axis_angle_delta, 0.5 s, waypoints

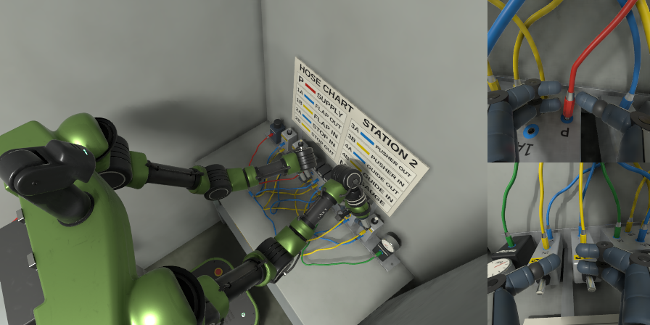R 685 -188 175, 9 0 -100, 0 100 0, 18, tips 0 -18 130, 12 16 131, -12 17 131. L 687 111 60, 14 -10 -99, 2 100 -10, 15, tips 0 17 129, 12 -16 131, -12 -16 130. Base. Camera 212 -380 1277, 22 48 -85, 83 -54 -10

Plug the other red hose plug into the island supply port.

right position: 0.0 0.0 0.0; gripper: 1.7; thumb: 0.0 0.0 0.0; index: 0.0 0.0 0.0; middle: 0.0 0.0 0.0
left position: 0.1 0.1 0.0; rotation: -0.03 0.28 -0.96 2.8; gripper: 0.6; thumb: 0.0 -0.3 0.0; index: 0.0 0.7 0.0; middle: 0.0 0.5 0.0
